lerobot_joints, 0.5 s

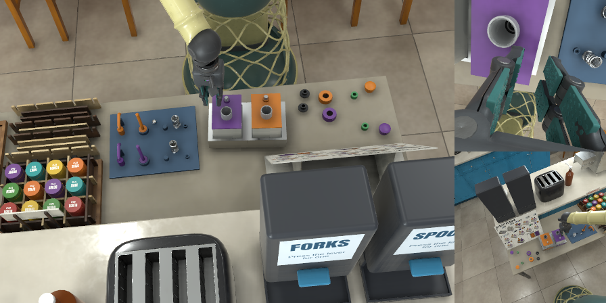R joints 153 11 25 109 -26 -51 43, 674 -89 971, 2 1 -100, -13 -99 -1, 26. Torso joints 480. Camera 1534 -13 2289, -46 -3 -89, 5 100 -5
{"j1.pos": 152.7, "j2.pos": 11.3, "j3.pos": 25.1, "j4.pos": 109.3, "j5.pos": -26.5, "j6.pos": -51.5, "j7.pos": 42.8, "grip.pos": 23, "t1.pos": 480.4}

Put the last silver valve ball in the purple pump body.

{"j1.pos": 153.9, "j2.pos": 17.5, "j3.pos": 16.0, "j4.pos": 115.1, "j5.pos": -31.3, "j6.pos": -46.7, "j7.pos": 40.4, "grip.pos": 23, "t1.pos": 480.0}
